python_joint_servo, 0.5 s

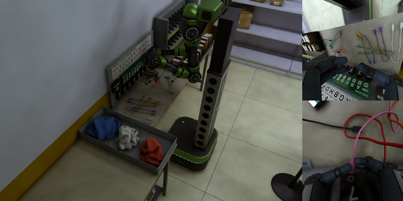R joints -24 11 72 -32 -86 -69, 525 -72 73, 11 17 -98, -16 98 15, 3, tips 0 -10 127, 12 11 131, -12 9 131. L joints 39 -17 143 -1 -108 -138, 300 321 314, 10 -46 -88, 24 87 -43, 22, tips 0 20 129, 12 -19 130, -12 -19 131. Torso joints 760. Base. Camera -429 1687 1490, 35 -66 -67, -88 -48 1
right.servo_j([-0.416, 0.199, 1.250, -0.563, -1.497, -1.199])
right.gripper.move(0.003)
right.move_thumb(0.000, -0.010, 0.127)
right.move_index(0.012, 0.011, 0.131)
right.move_middle(-0.012, 0.009, 0.131)
left.servo_j([0.672, -0.292, 2.488, -0.014, -1.880, -2.402])
left.gripper.move(0.022)
left.move_thumb(0.000, 0.020, 0.129)
left.move_index(0.012, -0.019, 0.130)
left.move_middle(-0.012, -0.019, 0.131)
torso.move(0.760)
base.move(0.000, 0.000, 0.000)

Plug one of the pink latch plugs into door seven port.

right.servo_j([-0.419, 0.200, 1.249, -0.563, -1.499, -1.196])
right.gripper.move(0.000)
right.move_thumb(0.000, -0.005, 0.125)
right.move_index(0.012, 0.004, 0.127)
right.move_middle(-0.012, 0.002, 0.127)
left.move_thumb(0.000, 0.020, 0.130)
